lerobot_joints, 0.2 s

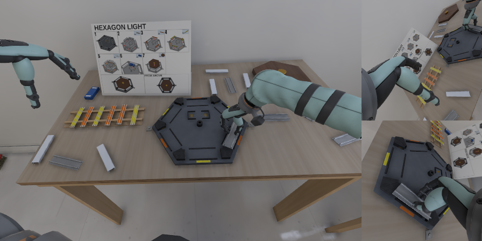R joints 89 28 -77 73 115 -73 2, 524 30 45, -8 -24 -97, 18 95 -25, 14, tips 13 26 104, 18 51 105, 3 53 105. L joints -34 86 83 132 135 -109 68, 302 393 299, 0 0 -100, -100 0 0, 81, tips 13 10 103, 18 -89 104, 3 -90 105. Torso joints 230. Base. Head 23 41. Camera 143 35 502, 60 29 -75, 38 -92 -5
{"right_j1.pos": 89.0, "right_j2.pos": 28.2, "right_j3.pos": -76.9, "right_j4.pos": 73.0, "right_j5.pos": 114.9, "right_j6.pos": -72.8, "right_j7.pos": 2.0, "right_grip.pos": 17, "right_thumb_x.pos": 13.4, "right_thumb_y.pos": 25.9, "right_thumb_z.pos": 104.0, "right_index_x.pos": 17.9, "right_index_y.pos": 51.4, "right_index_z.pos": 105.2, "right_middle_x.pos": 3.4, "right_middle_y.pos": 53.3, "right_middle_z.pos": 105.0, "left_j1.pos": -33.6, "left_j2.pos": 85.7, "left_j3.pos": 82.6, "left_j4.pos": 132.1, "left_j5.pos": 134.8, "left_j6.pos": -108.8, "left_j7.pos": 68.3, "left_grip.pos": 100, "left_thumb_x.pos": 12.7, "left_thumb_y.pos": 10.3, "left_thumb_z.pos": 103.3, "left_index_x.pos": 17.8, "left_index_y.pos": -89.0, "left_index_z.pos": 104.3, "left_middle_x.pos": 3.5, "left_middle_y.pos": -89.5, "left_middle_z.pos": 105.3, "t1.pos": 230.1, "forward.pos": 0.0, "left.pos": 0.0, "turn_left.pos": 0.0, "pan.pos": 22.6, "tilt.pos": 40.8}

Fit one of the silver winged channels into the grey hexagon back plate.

{"right_j1.pos": 88.8, "right_j2.pos": 28.1, "right_j3.pos": -76.7, "right_j4.pos": 72.9, "right_j5.pos": 114.7, "right_j6.pos": -72.8, "right_j7.pos": 0.9, "right_grip.pos": 0, "right_thumb_x.pos": 14.5, "right_thumb_y.pos": 38.8, "right_thumb_z.pos": 100.0, "right_index_x.pos": 16.8, "right_index_y.pos": 43.9, "right_index_z.pos": 102.4, "right_middle_x.pos": 3.4, "right_middle_y.pos": 49.8, "right_middle_z.pos": 104.1, "left_j1.pos": -33.6, "left_j2.pos": 85.6, "left_j3.pos": 82.6, "left_j4.pos": 132.1, "left_j5.pos": 134.8, "left_j6.pos": -108.8, "left_j7.pos": 68.3, "left_grip.pos": 100, "left_thumb_x.pos": 12.7, "left_thumb_y.pos": 10.3, "left_thumb_z.pos": 103.3, "left_index_x.pos": 17.8, "left_index_y.pos": -89.0, "left_index_z.pos": 104.3, "left_middle_x.pos": 3.5, "left_middle_y.pos": -89.5, "left_middle_z.pos": 105.3, "t1.pos": 230.1, "forward.pos": 0.0, "left.pos": 0.0, "turn_left.pos": 0.0, "pan.pos": 22.6, "tilt.pos": 40.8}
